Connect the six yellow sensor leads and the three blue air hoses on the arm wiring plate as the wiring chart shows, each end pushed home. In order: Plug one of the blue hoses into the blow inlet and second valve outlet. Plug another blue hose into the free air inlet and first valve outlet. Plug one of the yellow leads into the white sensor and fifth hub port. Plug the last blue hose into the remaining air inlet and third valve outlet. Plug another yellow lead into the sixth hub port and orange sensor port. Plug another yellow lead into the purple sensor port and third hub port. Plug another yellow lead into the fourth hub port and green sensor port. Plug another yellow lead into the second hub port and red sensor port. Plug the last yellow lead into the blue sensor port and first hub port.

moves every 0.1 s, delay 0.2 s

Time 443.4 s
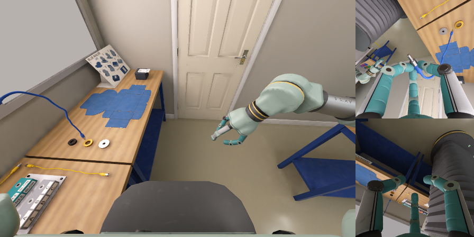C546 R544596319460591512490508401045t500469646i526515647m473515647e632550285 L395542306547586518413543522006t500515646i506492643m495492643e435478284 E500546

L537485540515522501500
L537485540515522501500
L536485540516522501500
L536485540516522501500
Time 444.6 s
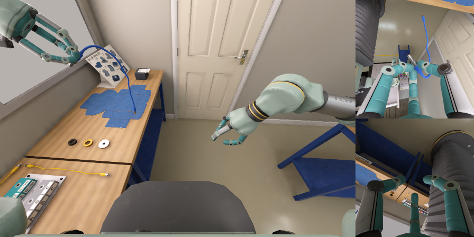C546 R544596318460591512490508401045t500469646i526515647m473515647e632550285 L429529345558579522452511587006t500515646i506492643m495492643e449478286 E500546

L516493517509509500500
L509495509
hold
hold
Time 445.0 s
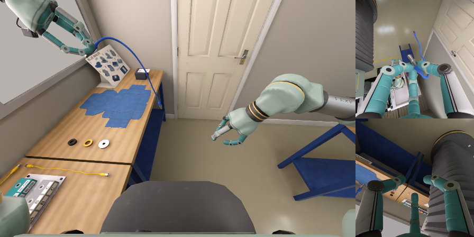C546 R544596318460591512490508401045t500469646i526515647m473515647e632550285 L436527352560577523463501593006t500515646i506493643m495492643e450479288 E500546

hold
hold
L499499499
hold
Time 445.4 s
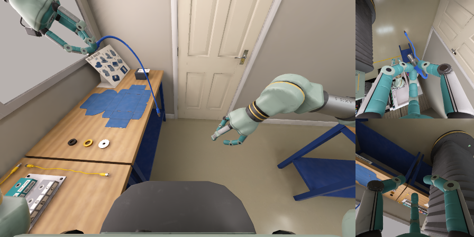C546 R544596318460591512490508401045t500469646i526515647m473515647e632550285 L436527353560577523463500593006t500515646i506493643m495492643e450479288 E500546

L498499499
L497499499
hold
hold
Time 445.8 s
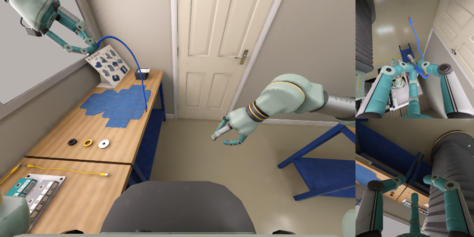C546 R544596318460591512490508401045t500469646i526515647m473515647e632550285 L436527353560577523463500593006t500515646i506492643m495492643e450479288 E500546

hold
hold
hold
B496500501
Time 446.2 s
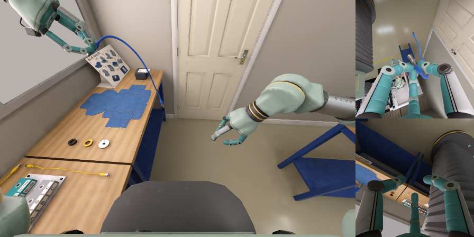C546 R544596318460591512490508401045t500469646i526515647m473515647e632550285 L436527353560577523463501593006t500515646i506492643m495492643e449479288 E500546

B485501506
B470502512
B456502517
L497495488 B446502520
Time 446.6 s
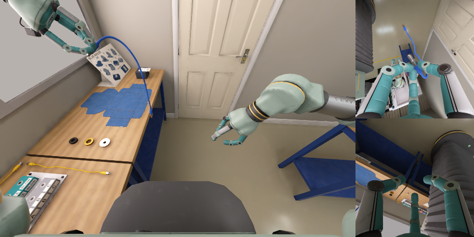C547 R544597317460591511490507401045t500469646i526515647m473515647e631549281 L436528352560577523463501593006t500515646i506492643m495492643e449479284 E500546

B440502523
B438502524
B442502523
B450502519
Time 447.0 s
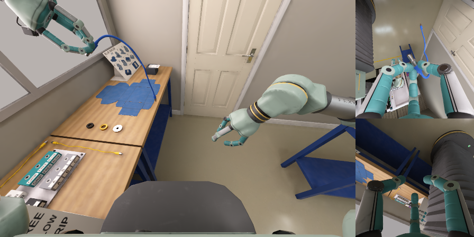C546 R544596318460591512490509401045t500469646i526515647m473515647e632550285 L436526352560576524463500593006t500515646i506492643m495492643e450479289 E500546

B461502515
B475502510
B488501505
B490502504
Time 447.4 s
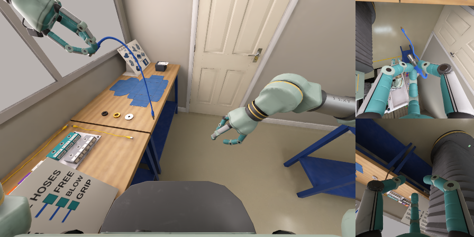C546 R544596320460591512490509401045t500469646i526515647m473515647e632550288 L436527354560576524463500593006t500515646i506493643m495492643e449480292 E500546

B479504508
B464506514
B452508518
R497493485502500500500 L496492481502500500500 B443510522
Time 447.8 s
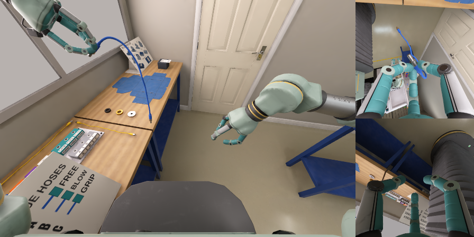C547 R544597316460591511490507401045t500469646i526515647m473515647e632549281 L435528351560577522463502593006t500515646i506492643m495492643e449479286 E500546

L497495489 B438511523
B439510523
B445509521
B455508518
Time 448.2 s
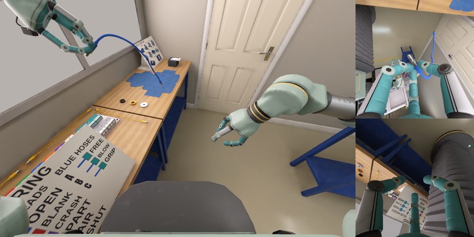C546 R544595318460591513490509401045t500469646i526515647m473515647e633550286 L436526352560576524463500593006t500515646i506492643m495492643e450479290 E500546

R502502506 B467506513
B482503507
B491502504
B487504505
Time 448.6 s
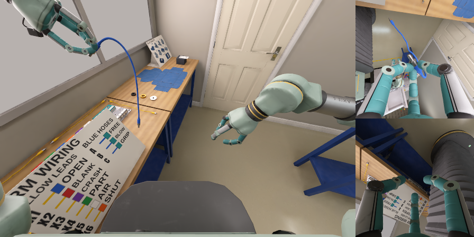C546 R544596320460591512490509401045t500469646i526515647m473515647e632550287 L436527354560577524463500593006t500515646i506493643m495492643e450480291 E500546

B474508510
B460512515
B449516519
B442518522
